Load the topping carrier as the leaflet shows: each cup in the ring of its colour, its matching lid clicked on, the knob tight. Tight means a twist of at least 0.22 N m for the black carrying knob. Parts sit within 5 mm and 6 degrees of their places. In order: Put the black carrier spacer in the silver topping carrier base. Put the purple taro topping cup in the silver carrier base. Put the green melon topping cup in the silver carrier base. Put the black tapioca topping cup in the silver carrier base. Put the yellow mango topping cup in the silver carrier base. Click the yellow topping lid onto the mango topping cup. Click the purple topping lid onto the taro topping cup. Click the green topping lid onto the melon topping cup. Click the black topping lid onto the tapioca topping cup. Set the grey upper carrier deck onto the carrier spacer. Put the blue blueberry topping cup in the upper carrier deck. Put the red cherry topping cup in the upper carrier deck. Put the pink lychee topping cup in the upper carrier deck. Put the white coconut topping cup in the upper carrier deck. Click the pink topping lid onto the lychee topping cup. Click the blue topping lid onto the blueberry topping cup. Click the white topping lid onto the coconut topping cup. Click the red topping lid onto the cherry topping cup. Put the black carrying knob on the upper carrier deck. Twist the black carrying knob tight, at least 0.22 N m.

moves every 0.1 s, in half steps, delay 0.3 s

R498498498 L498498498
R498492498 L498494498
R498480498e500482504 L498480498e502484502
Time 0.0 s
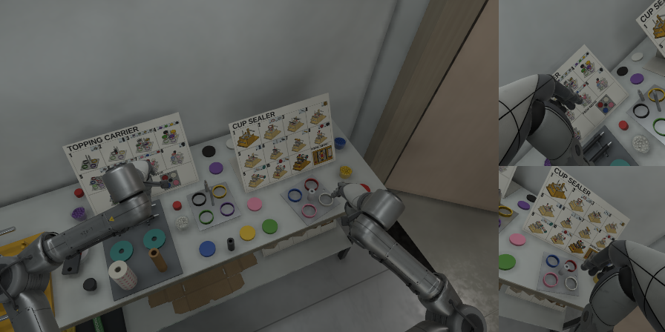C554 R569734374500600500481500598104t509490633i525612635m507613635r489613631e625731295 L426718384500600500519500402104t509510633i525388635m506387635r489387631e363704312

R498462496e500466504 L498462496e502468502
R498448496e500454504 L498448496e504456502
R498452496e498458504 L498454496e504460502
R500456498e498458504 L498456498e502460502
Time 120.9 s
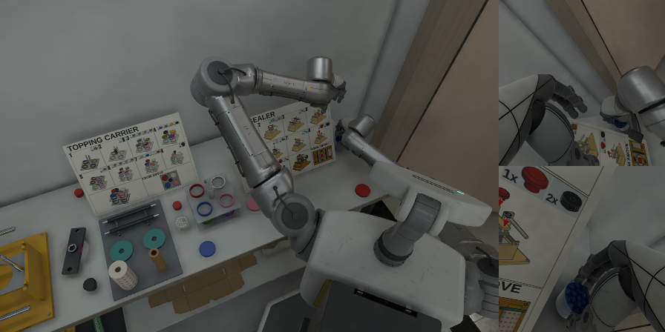C554 R597789493500600500494500600043t513519634i526579635m507578635r489546561e643744390 L570721477500600500434500425066t512490634i526408636m507408635r489457571e477648419

R532448407t500512499 L426510570502514500500e491522507
R535456399t500512499 L429520563500514500500e496528514
R538462395t500512499 L436526553502512500500
R537474401t500512498 L441532544502510500500
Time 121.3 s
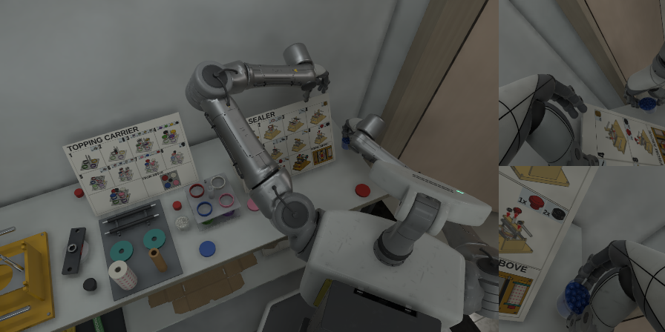C554 R602778481500600501494499600043t513519634i526579635m507578635r489547560e654747386 L556723492500600500427500432066t512490634i526408636m507408635r489457571e473651418

R534488411t500512498m499494499 L442538538502510502500
R528496433t500512498 L438548537500510502500
R519502456t500512498 L435562541500512500500
R511504475t500512498 L436574537502512500500e505550525
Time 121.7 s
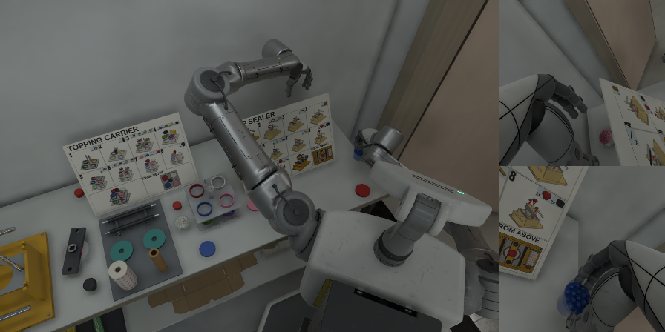C554 R609772460500600502494498600043t513519634i526578635m507578635r489547560e668754376 L543729504500600500421500439066t512490634i526408636m507408635r489457571e471657420

Rt500512498 L439582525502512500500e504552523
R501498494498500502500t500512498 L447586510502510500500e500552518
R500498496t500512498 L452592495500510500500e496554514
Rt500512498 L459590489502512502500e498552514
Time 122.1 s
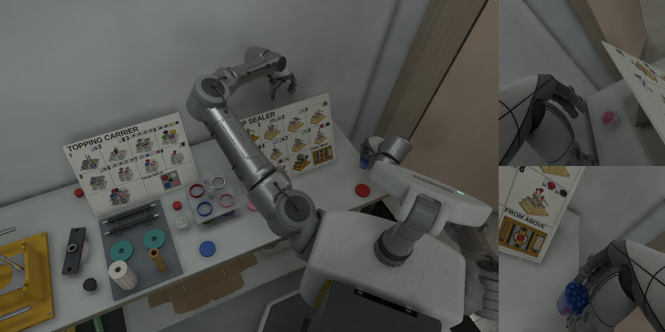C554 R612773452500600501494500600043t513519634i526578635m506578636r489547560e673757370 L529743512500600500416500446066t512490634i526408636m507408635r489457571e470667424

Rt500512498 L469584493502512502500
Rt500512498 L478578496500512500500
Rt500512498 L489572495500512500500
Rt500512498 L497562494500508500500
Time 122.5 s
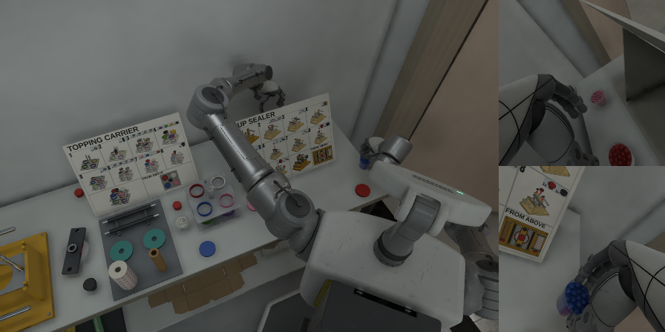C554 R612773452499600500494500600043t513519634i526579635m506578636r489547560e673758370 L519763512500600501412500453066t512490634i526408636m507408635r489457571e469677426

Rt500512498 L501548488500506500500
Rt500512498 L506534487
Rt500512498 L506520487e507512507
Rt499512498 L505508492502500500500e508504505
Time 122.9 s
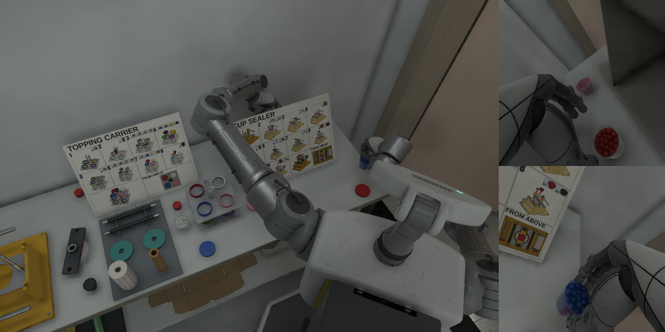C554 R612773452499600500494500600043t513519634i526579635m506578636r489547560e673758370 L517778512500600500408500460066t512490634i526408636m507408635r489457571e470687429

Rt499512498 L503502494e508502505
Rt499512498e504494504
Rt499512498m501494498
Rt499512498
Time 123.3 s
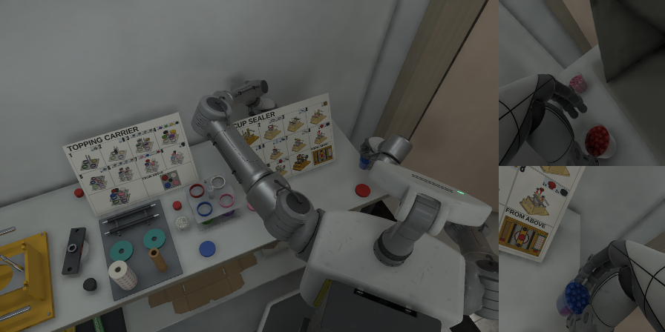C554 R612773452499600500494500600043t513519634i526579635m506578636r489547560e673757370 L518782510500600500408500461066t512490634i526408636m507408635r489457571e470690430

Rt499512498 L500504498
Rt499512498 L500516498
Rt499512498 L500528498t501496500i500503500m500503500
Rt499512498 L500534498t501495500i500504500m500505500
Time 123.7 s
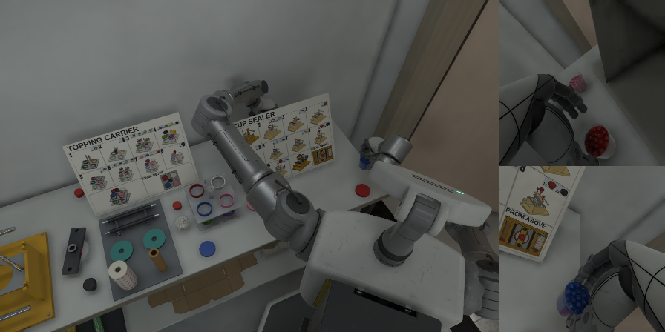C554 R612773452500600500494500600043t513519634i526578635m507578635r489547560e674757371 L518782510500600501408500461066t512490634i526408636m507408635r489457571e471689430

Rt499512498 L500532496t501495500i500504500
Rt499512498 L502522498t501496500i500505500m500505500
Rt499512498 L502510498t501496500i500505500m500505500
Rt499512498 L502502498t501496500i500505500m500505500
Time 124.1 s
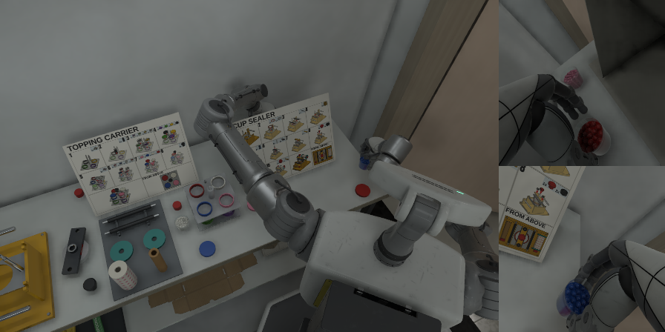C554 R612773452499600500494500600043t513519634i526578635m507578635r489547560e674757371 L517789510500600500408500461059t513486634i526411636m507412635r489457571e472693431

Rt499512498 Li500506500m500505500
Rt499512498 Lt501496500i500506500m500505500
Rt499512498 Lt500501500i500506500m501500500
Rt499512498 Lt500496500i499502500m500501500
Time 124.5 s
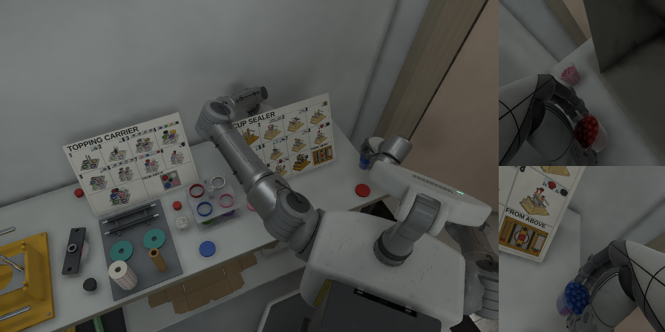C554 R612773452499600500494500600043t513519634i526578635m507578635r489547560e674757370 L517792510500600500408500461049t513482634i526417636m507417635r489457571e472696431

Rt499512498 Lt501491499i499502499m500502499r500499498
Rt499512498 Lt501486498i499504498m499505498r500500497
Rt499512498 Lt501488499i499505499r500500497
Rt499512498 Lt501488498i499507499m500506499r500500497
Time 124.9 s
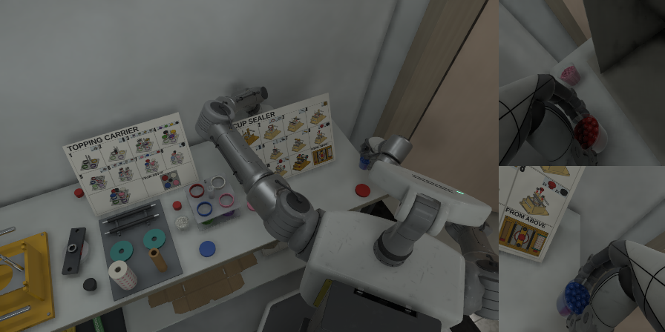C554 R612773452499600500494500600043t513519634i526578635m507578635r489547560e674757370 L518792510500600501408500461047t513483634i526420636m507419635r489457571e472696431

Rt499512498 Lt500489498r500500497
Rt499512498 L502494496t500489498r500500497
Rt499512498 Lt500489498r500500497
Rt499512498 Lt500488499r500499497
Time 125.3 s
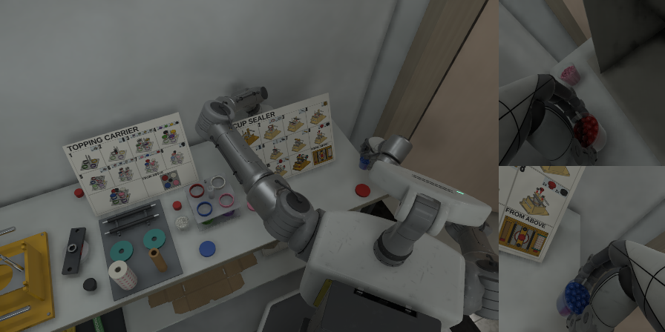C554 R612773452499600500494500600043t513519634i526578635m507578635r489547560e674757370 L517792510500600501408500461045t514480634i526420635m506419635r489456567e472696431

Rt499512498 Lt500488499r500499497
Rt499512498 Lt500488498r500499497
R502496498t499512499 Lt500488498r500499498
R502486498t499512499 L500490498t500488498
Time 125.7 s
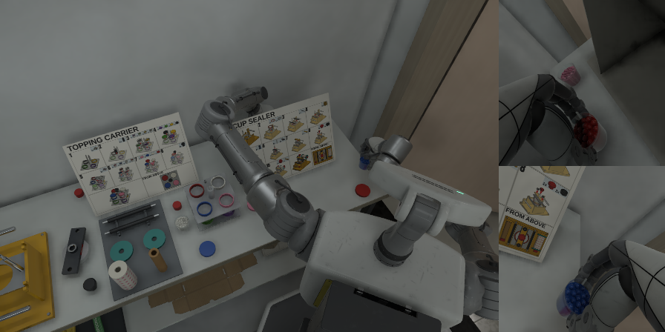C554 R612773452499600500494500600043t513519634i526578635m507578635r489547560e674757370 L518792510500600501408500461045t513481634i526420635m507420635r489456563e472696431

R504472500500498500500t499512498 L500484498t500488498r500498499
R508450505500490500500t499512498 L500472498t500488498
R511432507500482500500t499512498 L500462498t500488498
R515428510500480500500t499512498 L498446500500502500500t499488498e502474500
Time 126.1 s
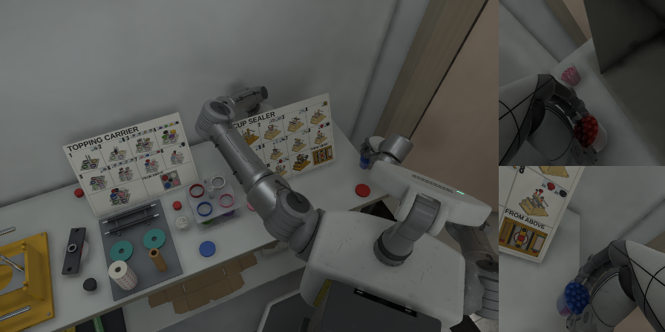C554 R613771452499600500494500600043t513519634i526578635m507578635r489547560e674756371 L517791510500600501408500461045t513480634i526420635m507420635r489455561e472696431

R515436510500482500500t499512498 L496432502500504500500t499489498
R511452507502488500500t499512498 L500426500500504500500t499488498
R508468503502492500500t499512498 L504426498t499488498
R504484500t499512498 L515420492t499488498
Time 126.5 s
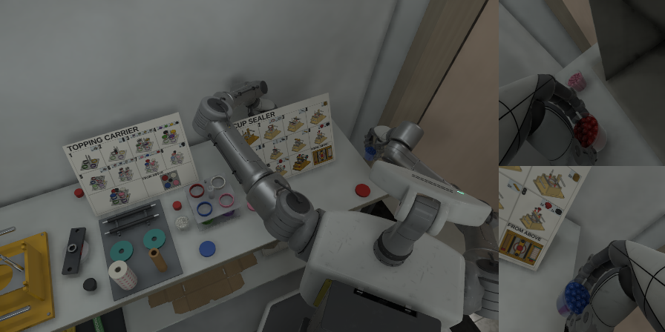C554 R615758454500600499482501598043t513519634i526578635m507578635r489547560e677749375 L517782511500600501408501462045t514480634i526420635m507420635r489453560e471691430

Rt499512498 L530416485500498502500t499488498e499454492
Rt499512498 L547408479500494502500t499488498e503442490
R500498496t499512498 L559402476500492500500t499488498
Rt499512498 L565400479500492500500t499488498
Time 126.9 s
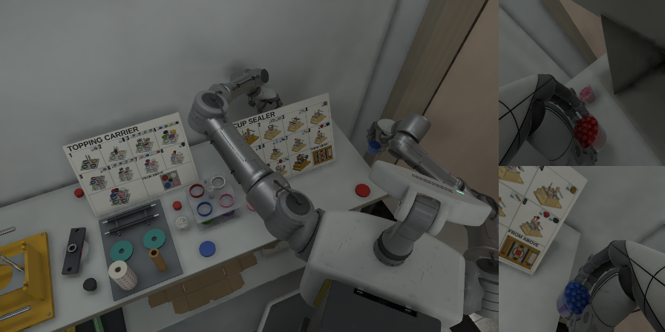C554 R616753456500600500477500597043t513519634i526578635m507578635r489547560e679744377 L519767510500600501407500463045t513480634i526420635m507420635r489453560e469683427

Rt499512498 L564402487500492500500t499488498
Rt499512498 L557412498t499488498e527464507
Rt499512498 L548422505t498488498e533472514
Rt499512498 L547426507498502500500t498488498e534480516
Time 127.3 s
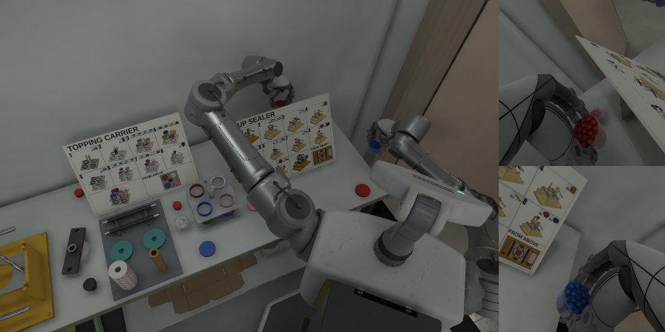C554 R616753455500600500477500597043t513519634i526578635m507578635r489547560e679744377 L531747507500600501409500458045t513480634i526420635m507420635r489453560e468671424

Rt499512498 L550428505t498488498e536480516
Rt499512498 L557436498500502500500t498488498e536480516
Rt499512498 L564446489t498488498e537480514
Rt499512498 L569460477502502500500t498488498e533480512
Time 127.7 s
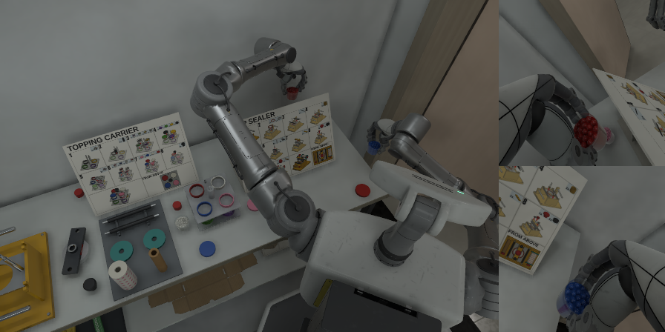C554 R616753456500600500477500597043t513519634i526578635m507578635r489547560e679745377 L541731508500600500410500457045t513480634i526420635m507420635r489453560e473664425

Rt499512498 L574470470t498488498i500506499e533478510
Rt499512498 L579482460500502498500t498488498
Rt499512498 L584492453t498488498
Rt499512498 L590500448500502500500t498488498
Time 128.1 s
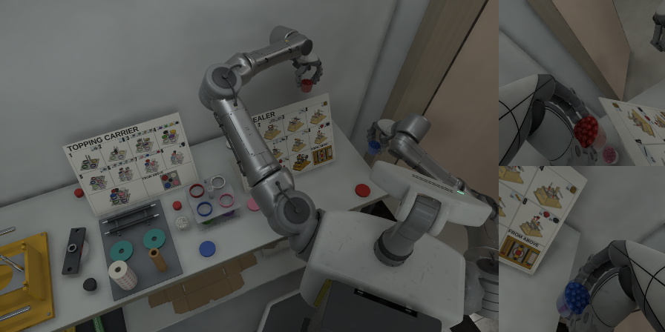C554 R616753456500600500477500597043t513519634i526578635m507578635r489547560e679745377 L555721506500600500409500458045t513480634i526420635m507420635r489453560e479659427

Rt499512498 L599502444t498488498e549478513
Rt499512498 L603502443500504500500t498488498e557474512
Rt499512498 L603500441t498488498e561476513
Rt499512498 L592498446500502498500t498488498e557480510
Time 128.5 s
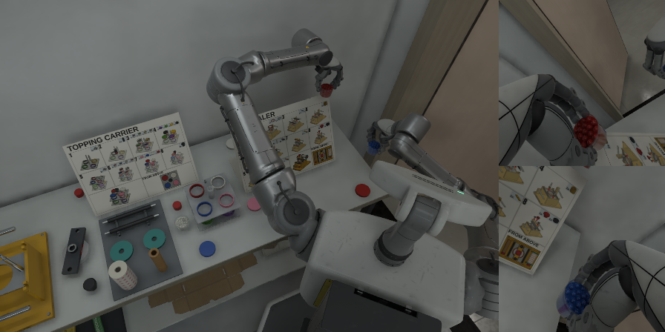C554 R616753456500600500477500597043t513519634i526578635m507578635r489547560e679745377 L573720497500600500409500459044t513480634i526420635m507420635r489453560e485655428

Rt499512498 L578498452t498488498
Rt499512498m499494499 L552498463t498488498
Rt499512498 L533498475502502500500t498488498
Rt499512498 L515500488t497488498
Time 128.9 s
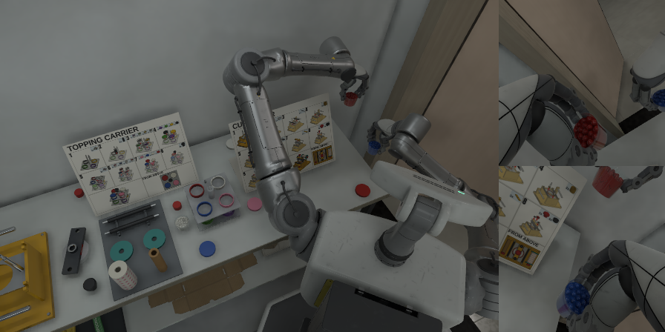C554 R616753456500600500477500597043t513519634i526578635m507578635r489547560e679745377 L593720486500600500408500460044t514480634i526420635m507420635r489453560e496649430

Rt499512498 Lt497488498
Rt499512498 Lt497488498
Rt499512498 Lt497488498
Rt499512498 Lt497488498
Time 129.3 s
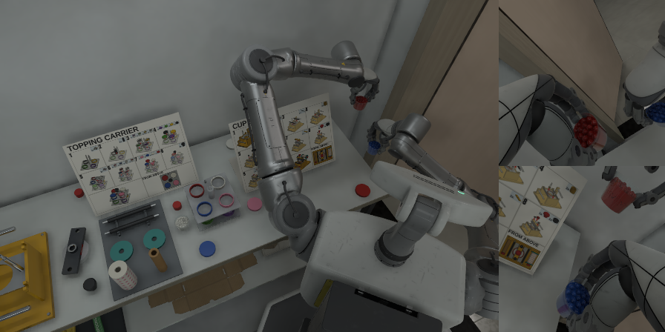C554 R616753455500600500477500597043t513519634i526578635m506578636r489547560e678745377 L599721482500600501408500461044t513480634i526420635m507420635r489453560e502647430

Rt499512498 Lt497488498
Rt499512498 Lt497488498
Rt499512498 Lt497488498
Rt498512498 Lt497488498
Rt498512498 Lt497488498
Rt498512498 Lt497488498
Rt498512498 Lt497488498
Rt498512498 Lt497488498 B500500501
Rt498512498 Lt497488498 B500498506
Rt498512498 Lt497488498 B500496513
Rt498512498 L500498496t497488498 B500494520
Rt498512498 Lt497488498 B500493527
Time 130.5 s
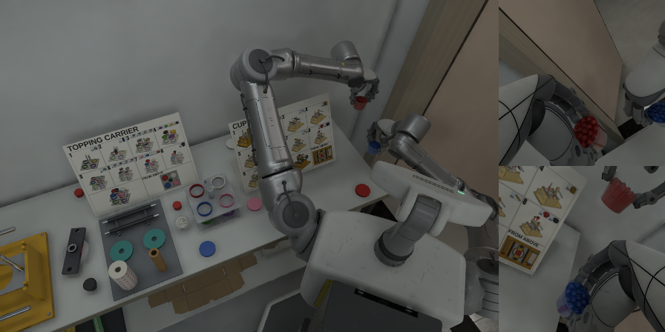C554 R616753456500600500477500597043t513519634i526578635m506578636r489547560e678745377 L599721482500600501408500461044t513480634i526420635m507420635r489453560e501647430

Rt498512498 Lt497488498 B500491533
Rt498512498 Lt497488498 B501489540
Rt498512498m501494498 Lt497488498 B501487546
Rt498512498 Lt497488498 B501485552
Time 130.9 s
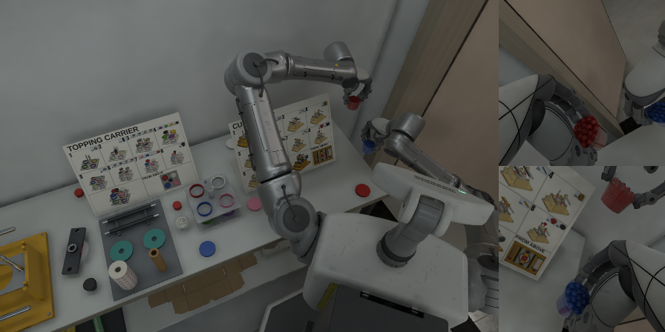C554 R610753457500600500472500596043t513519634i526578635m506578636r489547560e677745382 L591721482500600501410500456044t513480634i526420635m507420635r489453560e497647425

Rt498512498 Lt497488498 B500484557
Rt498512498 Lt497488498 B501483563
Rt498512498 Lt497488498 B501481568
Rt498512498 Lt497488498 B501480572
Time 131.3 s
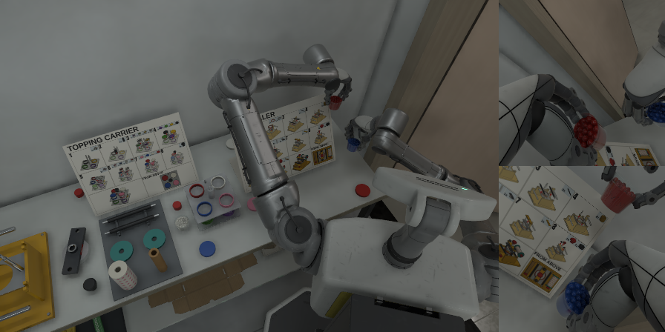C554 R595753460500600500459500591043t513519634i526578635m507578636r489547560e671745394 L573721482500600501417500445044t513480634i526420635m507420635r489453560e487647413

Rt498512498 Lt497488498 B501479576
Rt498512498 Lt497488498 B502478579
Rt498512498 Lt497488498 B502477582
Rt498512498 Lt497488498m501505499 B502477584
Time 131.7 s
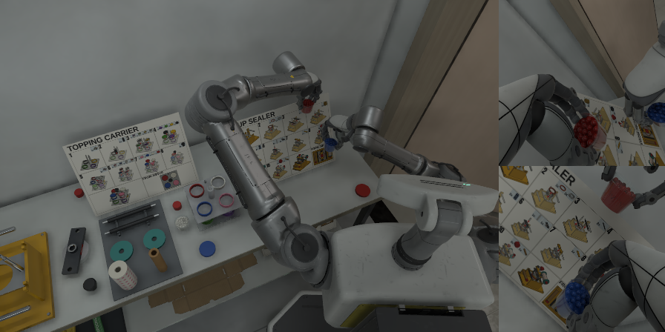C554 R572753459500600500442500582043t513519634i526578635m507578636r489547560e660745409 L546721477500600501429500430044t513480634i526420635m507420635r489453560e475647393

Rt498512498 Lt497488498 B502476586
Rt498512498 Lt497488498 B502476586
Rt498512498 Lt497488498 B501476587
Rt498512498 Lt497488498 B501476588
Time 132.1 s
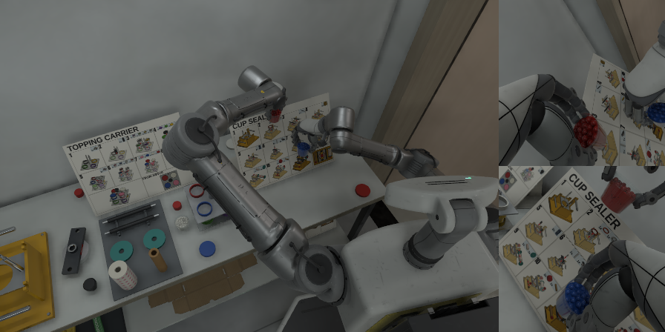C554 R545753453500600500425500566043t513519634i526578635m507578636r489547560e642745425 L516721464500600501448500415044t514480634i527420635m507420635r489453560e467647365

Rt498512498 Lt497488498 B502476587
Rt498512498 Lt497488498 B502476585
Rt498512498 Lt497488498 B502476584
Rt498512498 Lt497488498 B502477582
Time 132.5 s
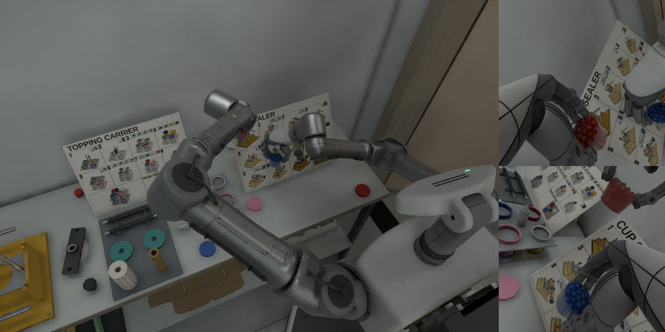C554 R519753439500600500410500544043t513519634i526578635m507578636r489547560e619745437 L488721443499600501471500404044t514480634i527420635m508419635r489453560e466647334

Rt498512498 Lt497488498 B501478579
Rt498512498 Lt497488498 B501479576
Rt498512498 Lt497488498 B501480572
Rt498512498 Lt497488498 B501481568
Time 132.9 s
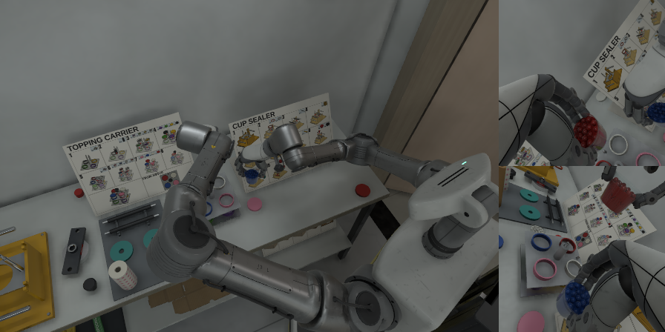C554 R498753420500600500402500521043t513519634i526578635m507578636r489547560e596745443 L467721416499600500495500400044t514480634i527420635m508419635r489453560e472647306

Rt498512498 Lt497488498 B501483563
Rt498512498 Lt497488498 B501484558
Rt498512498 Lt497488498 B501485552
Rt498512498 Lt497488498 B501487546
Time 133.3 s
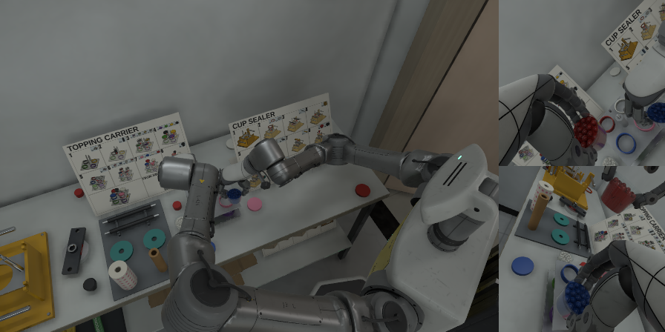C554 R484753400500600500400500500043t513519634i526578635m507578636r489547560e575745443 L455721389499600500517500401044t514480634i527420635m508419635r489453560e483647282

Rt498512498 Lt497488498 B501489540
Rt498512498 Lt497488498 B500491533
Rt498512498 Lt497488498 B500492527
Rt498512498 Lt497488498 B500494520
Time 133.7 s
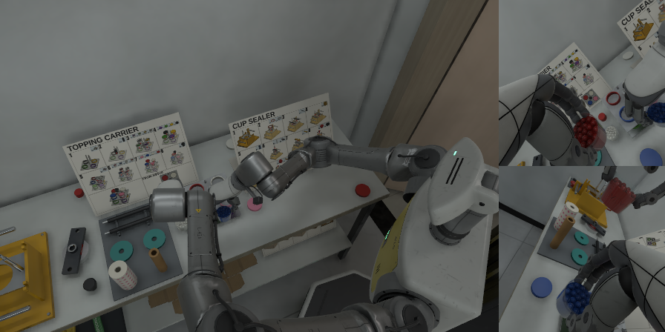C554 R477753383500600500401500484043t513519634i526578635m507578636r489547560e559745440 L449721368499600500532500405044t514480634i527420635m508419635r489453560e493647267

Rt498512498 Lt497488498 B500496513
Rt498512498 Lt497488498 B500499506
Rt498512498 Lt497488498
Rt498512498 Lt497488498
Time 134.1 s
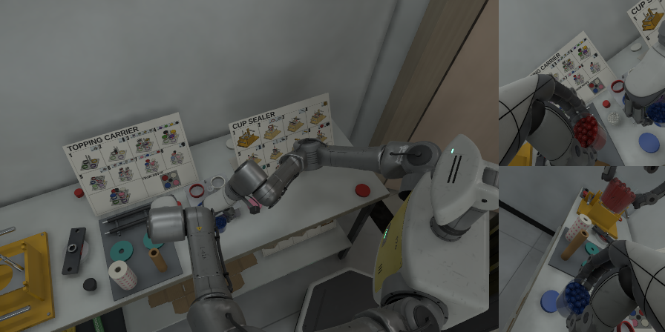C554 R474753374500600500403500476043t513519634i526578635m507578636r489547560e552745438 L448721357499600500540500408044t514480634i527420635m508419635r489453560e500647260

Rt498512498 Lt497488498
Rt498512498 Lt497488498
Rt498512498 Lt497488498
Rt498512498 Lt497488498
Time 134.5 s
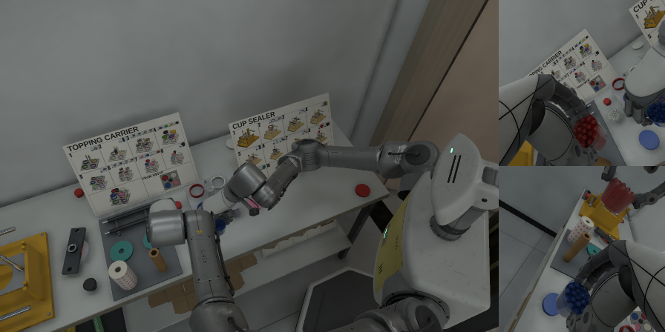C554 R473753373500600500403500475043t513519634i526578635m507578636r489547560e551745437 L447721355499600500541500409044t514480634i527420635m508419635r489453560e501647259

Rt498512498 Lt498488498
Rt498512498 Lt498488498
Rt498512498 Lt498488498
Rt498512498 Lt498488498
R502502504t498512498 Lt498488498
R497510512t498512498 Lt498488498
R489520527500502500500t498512498 Lt498488498
R476530550500504500500t498512498 Lt498488498
R464536570500506500500t498512498m499494498 Lt498488498
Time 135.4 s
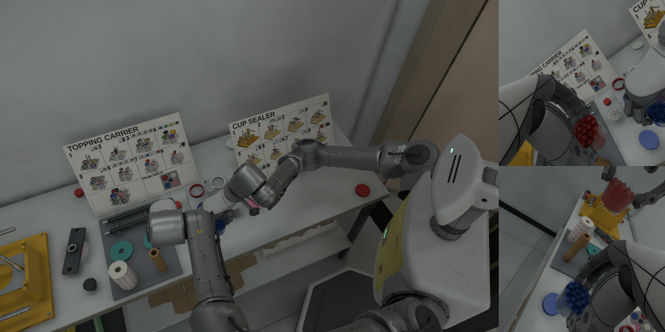C554 R473753373500600500403500475043t513519634i526578635m507578636r489547560e551745437 L447721355499600500541500409044t514480634i527420635m508419635r489453560e501647259

R454538588500508500500t498512498 Lt498488498
R452536591500508502500t498512498 Lt498488498i498505500
R457530584500506502500t498512498 Lt498488498
R467524567500504502500t498512498 Lt498488498
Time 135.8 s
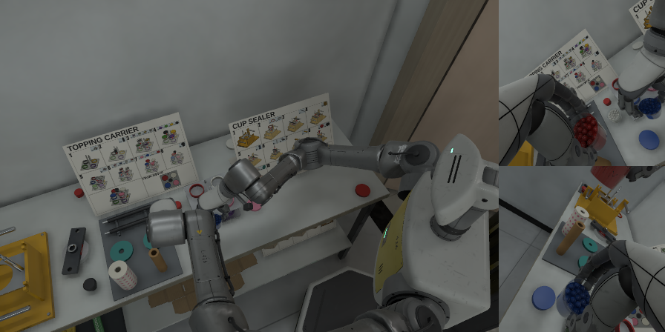C554 R468760382501600500403501477043t513519634i526578635m507578636r489547560e554746440 L447721355499600500541500409044t514480634i527420635m508419635r489453560e501647259

R479514544500504502500t498512498 Lt498488498i499506499
R489508525t498512498 Lt498488498
R497502512t498512498 Lt498488498
Rt498512498 Lt498488498
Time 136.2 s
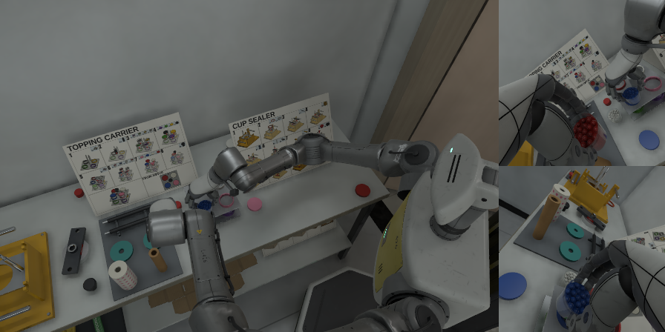C554 R459767399501600500402501482043t513519634i526578635m506578635r489547560e556745445 L447721355499600500541500409045t514480634i526420636m508419635r489453560e501647259

Rt498512498 Lt498488498
Rt498512498 Lt498488498
Rt498512498 Lt498488498
Rt497512498 Lt498488498
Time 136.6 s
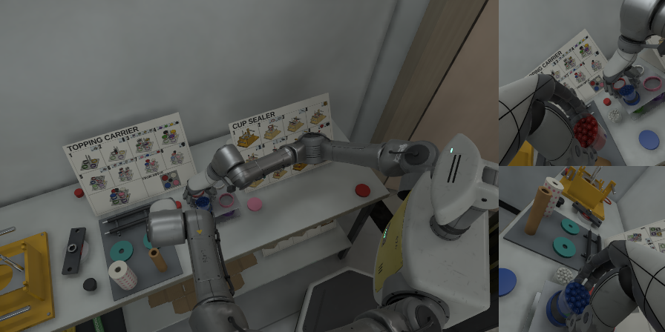C554 R457768403500600500401500483043t513519634i526578635m506578635r489547560e557745445 L448721355499600500541500409044t514480634i526420636m508419635r489453560e501647259

R502498498t497512498 Lt498488498
R502498496t497512498 Lt498488498m499506499
Rt497512498 Lt498488498
Rt497512498 Lt498488498
Rt497512498 Lt498488498
Rt497512498 Lt498488498
R502504502t497512498 Lt498488498
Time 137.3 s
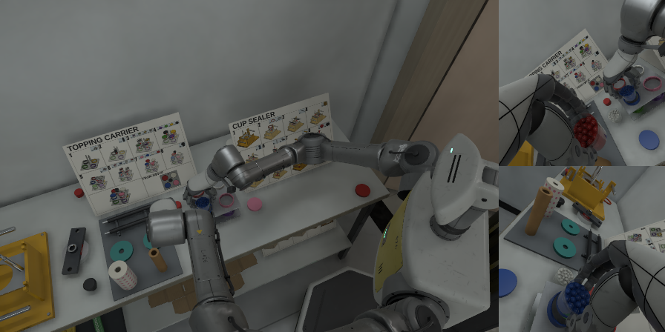C554 R457768402500600500401500483043t513519634i526578635m506578635r489547560e557746445 L447721355499600500541500409044t514480634i526420636m507420636r489453560e501647259

R502512504t497512498 Lt498488498
R502518504t497512498m501495499 Lt498488498
R504518502t497512498 Lt498488498
R504518500t497512498 Lt498488498
R504516500t497512498 Lt498488498
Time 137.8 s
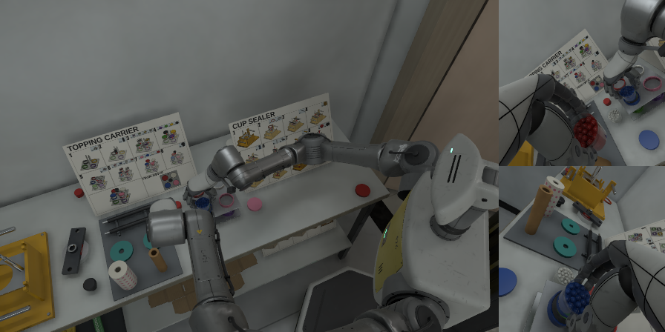C554 R457769403500600500401500483043t513519634i526578635m506578635r489547560e557746445 L448721355499600500541500409044t514480634i526420636m507420636r489453560e501647259

R502510500t497512498 Lt497488498i499505499
Rt497512498 Lt497488498
Rt497512498 Lt497488498
R504498500t497512498 Lt497488498
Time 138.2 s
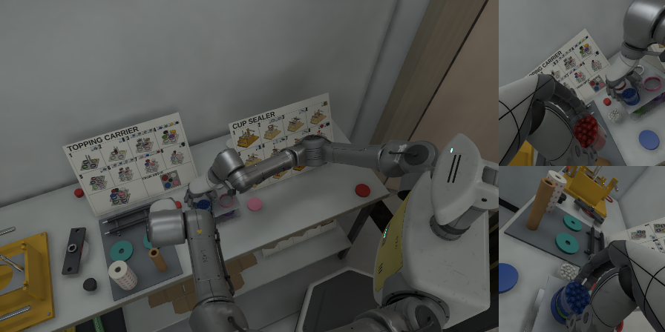C554 R457774403500600500401500483043t513519634i526578635m507578636r489547560e558748445 L448721355499600500541500409044t514480634i526420636m507420636r489453560e501647259

Rt497510499i499495499 Lt497488498
Rt499504500i500498500m500498500 Lt497488498
R502496500t500499500i500501500m500501500 Lt497488498
Lt497488498
R502494500i500501500m500501500 Lt497488498
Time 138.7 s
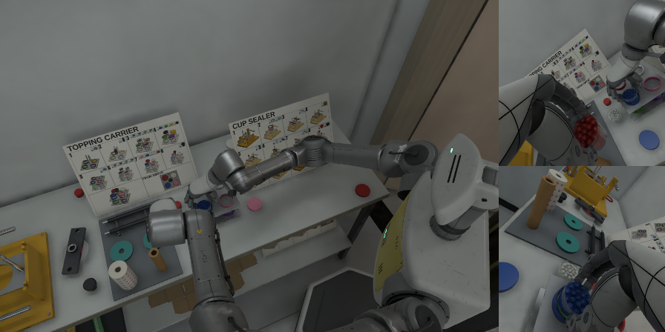C554 R457774403500600500401500483043t513518634i526578635m507578636r489547560e559749444 L447721355499600500541500409044t514480634i526420636m507420636r489453560e501647259

Rt500499500i500501500m500501500 Lt497488498
Rt500498500i500503500m500503500 Lt497488498
R502492500t499494500i500507500m500507500r500499502 Lt497488498
R502486500t499493500i499509500m500510500r500498506 Lt497488498
R502476502t499496500r501497507 L503498508t497488498
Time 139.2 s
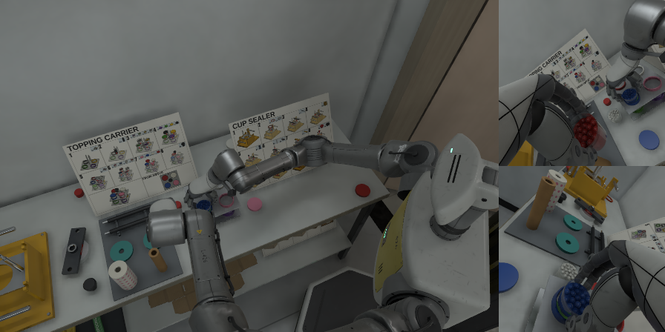C554 R457774403500600500401500483047t513517634i526580636m507580636r489547560e558748445 L447721355499600500541500409044t514480634i526420636m507420636r489453560e501647259

R503468506t500499500r501498507 L504498521t497488498
R510454523t500501500r500499505 L505512543500498500500t497488498
R519440542 L505530563500496500500t497488498
R526428557t500501500r500500502 L505546583500492500500t497488498m501506498e480506588
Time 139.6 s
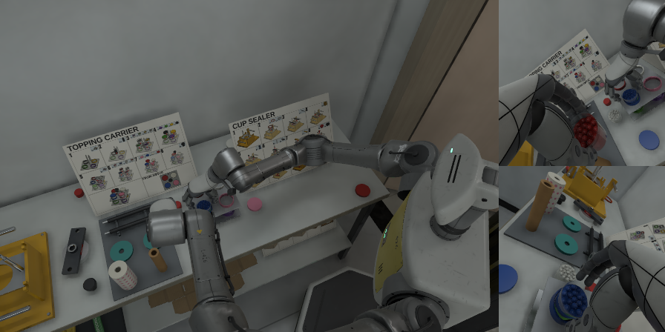C554 R457771403500600500401500483062t512510634i526589636m507589636r489545566e558747445 L448721356499600500541500409044t514480634i526420636m507420636r489453560e501647259

R529424566 L504554593500488502500t497488498
R530424572 L505560597500484502500t497488498
R530426576 L508562595502484502500t497488497
R530430578 L504562593502484502500t497488497
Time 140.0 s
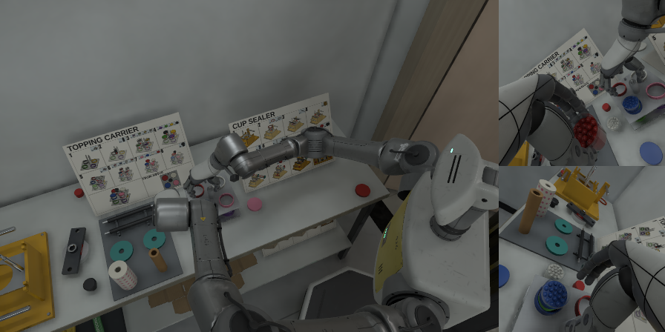C554 R460760411500600500401499483062t512511634i525590636m507590636r489544570e559742451 L448727368500600500544500410044t514480634i526420636m507420636r489453560e498648271

R528432576 L502562591502484502500t497488497e491546604
R527446567 L504562589502484502500t497488498e493554600
R524458557 L507564587502484502500t496488498e495562596
R518476540 L507566587502484502500t496488498e500572595
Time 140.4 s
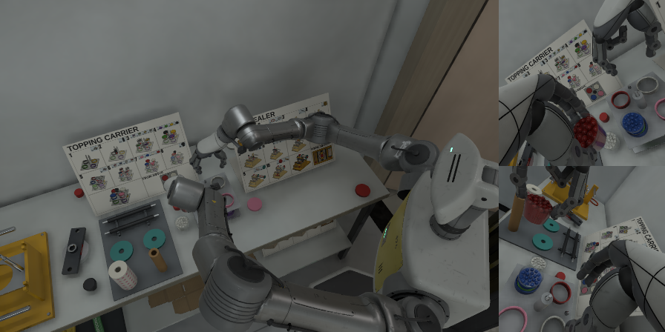C554 R466745427499600500401499483062t512512634i525590636m507590636r489544571e564734461 L448740388500600499553499415044t514480633i526420636m508420635r489453560e495652293

R511488525 L505568587502484502500t496488498e506580595
R505498511 L502564577502486502500t496488498e511580586
L501556564504488502500t496488498e514572574
R502498496 L502540540504492502500t496488498
